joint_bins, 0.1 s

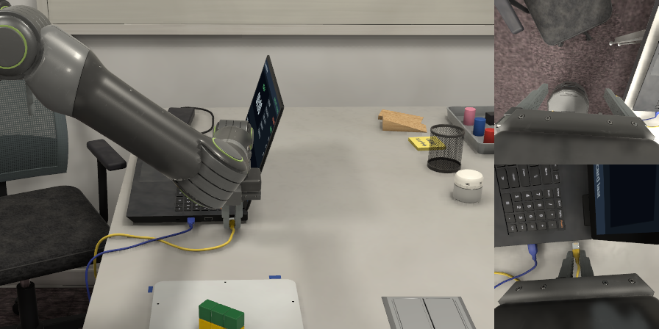R joints -6 54 87 56 -69 -6, 409 -554 23, 24 1 -97, 4 -100 0, 12. L joints 60 -19 56 -4 -113 27, 604 -53 199, 0 0 -100, 0 -100 0, 110. Torso joints 710. Camera -1109 -566 778, 92 -1 -38, -1 -100 0

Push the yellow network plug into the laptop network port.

129 127 127 128 128 128 0 128 128 128 128 128 128 255 128
